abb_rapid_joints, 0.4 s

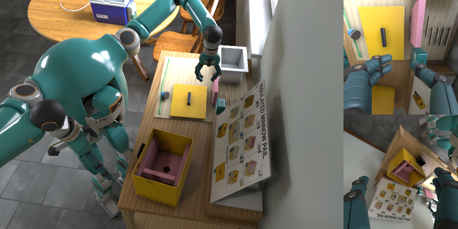R joints 95 75 -42 103 117 -102 -99, 404 -206 1223, 11 29 -95, -94 35 0, 126, tips 0 -75 146, 12 74 147, -12 74 147. L joints 73 112 -63 119 -71 83 59, 325 437 1036, 1 -1 -100, 84 54 0, 34, tips 0 26 145, 12 -25 146, -12 -25 147. Torso joints 483. Base. Camera 856 -391 1942, -43 47 -77, 74 67 0
T_ROB_R: MoveAbsJ [95.4,75.5,-42.3,103.4,117.1,-102.5,-99.3], vmax, fine, tool0;
T_ROB_R: g_MoveTo 126.1;
T_ROB_R: Set_thumb [0.0,-74.9,145.6];
T_ROB_R: Set_index [11.5,73.6,146.7];
T_ROB_R: Set_middle [-11.5,73.6,146.7];
T_ROB_L: MoveAbsJ [73.1,112.3,-63.3,118.8,-71.4,82.7,58.6], vmax, fine, tool0;
T_ROB_L: g_MoveTo 33.9;
T_ROB_L: Set_thumb [0.0,25.9,145.4];
T_ROB_L: Set_index [11.5,-25.1,146.2];
T_ROB_L: Set_middle [-11.5,-25.1,146.7];
Set_torso [482.5];
Set_base [0.0,0.0,0.0];

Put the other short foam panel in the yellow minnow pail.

T_ROB_L: MoveAbsJ [67.1,114.2,-67.9,108.3,-72.4,77.1,46.3], vmax, fine, tool0;
T_ROB_L: g_MoveTo 34.1;
T_ROB_L: Set_thumb [0.0,26.0,145.4];
T_ROB_L: Set_index [11.5,-25.2,146.1];
T_ROB_L: Set_middle [-11.5,-25.5,146.6];
Set_base [-0.1,0.0,0.0];
